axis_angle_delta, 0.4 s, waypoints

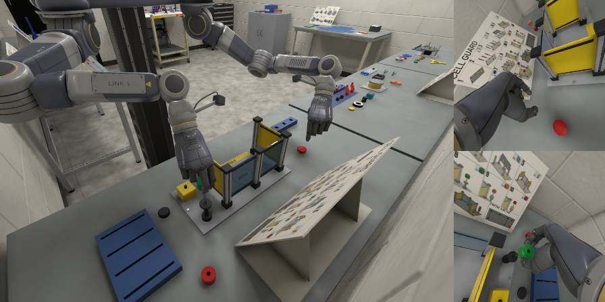R 550 -113 171, 0 0 -100, 97 -25 0, 28, tips 15 24 124, 24 67 126, 6 68 125, -10 43 56, -22 41 51. L 576 333 134, 0 0 -100, -50 86 0, 17, tips 15 -25 124, 15 -69 125, 6 -44 74, -10 -40 66, -21 -39 60. Base. Camera 875 -306 568, -60 50 -63, 64 77 0

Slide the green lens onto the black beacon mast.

right position: 0.0 -0.1 -4.2; gripper: 1.3; thumb: 0.1 1.6 -0.4; index: -0.1 -0.9 -0.2; middle: 0.0 -0.7 -0.2; ring: 0.0 0.0 0.0; little: 0.1 -0.1 0.1
left position: 0.0 0.0 0.0; gripper: 1.6; thumb: 0.0 0.0 0.0; index: 0.1 0.0 0.0; middle: 0.0 0.0 0.0; ring: 0.0 0.0 0.0; little: 0.0 0.0 0.0
